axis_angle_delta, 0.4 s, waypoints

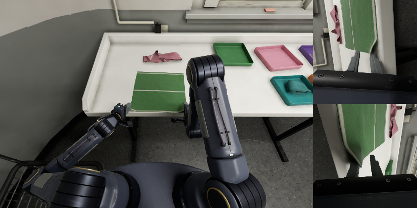R 509 -168 27, 88 2 -47, 47 2 88, 24. L 506 161 28, 82 -34 -47, -43 18 -88, 24. Base. Head 0 56. Camera 44 1 749, 56 0 -83, 0 -100 0

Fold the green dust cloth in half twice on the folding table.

right position: -2.7 -0.1 0.3; rotation: -0.03 -0.98 0.18 0.1; gripper: 2.9
left position: -2.5 0.9 0.4; gripper: 2.9
base: 0.0 0.0 0.0
head: -0.1 0.0
